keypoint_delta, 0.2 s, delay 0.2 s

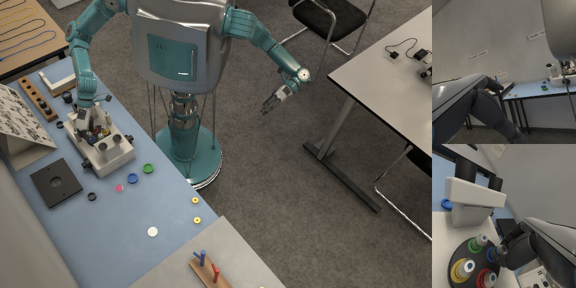R -458 1341 900, 1 100 0, -28 0 -96, 10, tips 15 29 124, 15 64 126, 7 45 69. L 295 1320 1065, -68 67 -28, 21 55 80, 96, tips 15 12 123, 21 -106 124, 4 -106 125. Base. Camera 1471, 5 84 54, 100 -6 0

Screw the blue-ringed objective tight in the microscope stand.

R501500500501500505498500495t493497499i507503499m500500499 L500500500 B500500500
